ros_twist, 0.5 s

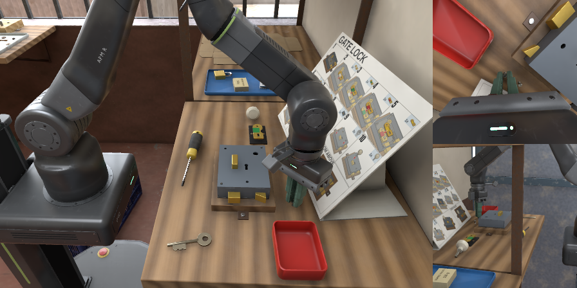R 578 -75 31, 0 0 -100, -69 72 0, 9. Camera 436 -558 537, -4 80 -60, 100 4 -1

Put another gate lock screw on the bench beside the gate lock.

twist: {linear: {x: 0.001, y: 0.000, z: -0.014}, angular: {x: 0.00, y: 0.00, z: 0.00}}
gripper: {position: 0.024}
